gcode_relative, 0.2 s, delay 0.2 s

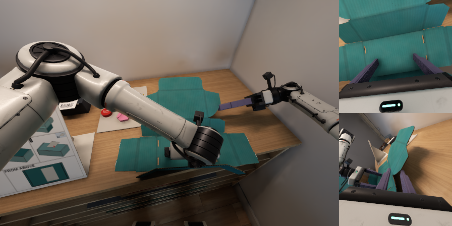R 538 -223 91, -3 95 -30, 64 -21 -74, 36. L 361 -66 18, 35 1 -94, 3 -100 0, 127. Base. Head 0 49. Camera 147 0 497, 66 0 -75, 0 -100 0

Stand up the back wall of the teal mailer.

T1 G91 G1 X-0.5 Y-0.3 Z0.1
T2 G91 G1 X0.0 Y0.0 Z0.0 A0.0 B0.0 C0.0 S128.0
